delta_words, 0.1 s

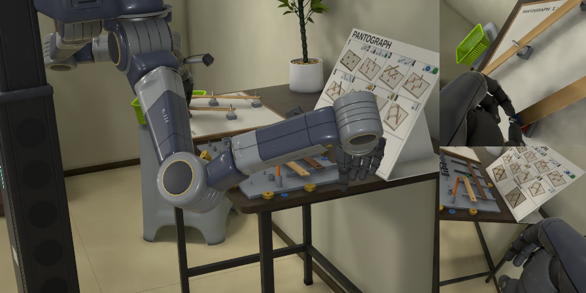R 198 500 1231, -8 95 30, 34 -26 90, 20, tips 15 30 124, 21 64 126, 4 64 125, -12 65 122, -28 67 109. L -136 586 2055, -7 100 3, -19 1 -98, 4, tips 17 -32 107, 19 -59 108, 6 -45 65, -10 -42 58, -21 -41 53. Base. Camera 629, -2 33 94, 100 6 0

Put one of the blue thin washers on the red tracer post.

R right 0t500499500i500500500m500501500r500500500l500500500 L right 0 close 4t500498499i500503499m500500500r500501501l500500500 B500500500
